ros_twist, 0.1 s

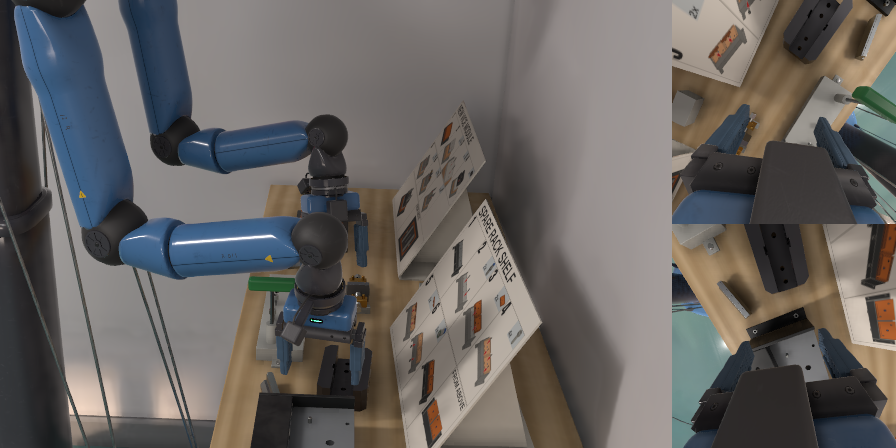R 466 -284 982, 2 16 -99, 99 -11 0, 94. L 454 30 998, 12 -27 -96, -91 -41 0, 94. Base. Camera 567 -1393 1700, -7 91 -40, 99 9 4

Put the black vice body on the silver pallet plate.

right_twist: {linear: {x: 0.045, y: 0.191, z: -0.029}, angular: {x: 0.04, y: -0.02, z: 0.19}}
right_gripper: {position: 0.094}
left_twist: {linear: {x: 0.098, y: -0.218, z: -0.061}, angular: {x: -0.10, y: -0.03, z: -1.10}}
left_gripper: {position: 0.094}
cmd_vel: {linear: {x: 0.000, y: 0.000}, angular: {z: 0.00}}
